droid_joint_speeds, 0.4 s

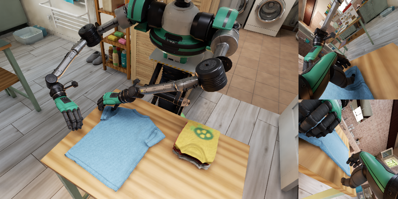R joints 57 50 -61 63 135 -54 -111, 600 -239 55, 40 32 -86, 7 92 38, 50, tips 15 15 125, 21 79 125, 4 80 125, -13 80 122, -28 82 109. L joints 91 8 -120 89 38 -9 50, 414 -190 29, 6 -27 -96, -23 93 -27, 36, tips 15 -21 124, 21 -72 125, 4 -72 125, -12 -73 122, -28 -75 109. Torso joints 245. Base. Camera 922 263 745, -65 -29 -70, -46 89 6

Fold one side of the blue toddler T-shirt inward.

[0.00, 0.00, 0.00, 0.00, 0.00, 0.00, 0.00, 0.48, 0.000, 0.000, 0.000, 0.000, 0.000, 0.000, 0.000, 0.000, 0.000, 0.000, 0.000, 0.000, 0.000, 0.000, 0.000, -0.04, 0.00, 0.01, -0.02, -0.02, 0.00, -0.01, 0.62, 0.000, 0.000, 0.000, 0.000, 0.000, 0.000, 0.000, 0.000, 0.000, 0.000, 0.000, 0.000, 0.000, 0.000, 0.000, 0.000, 0.000, 0.000, 0.000]
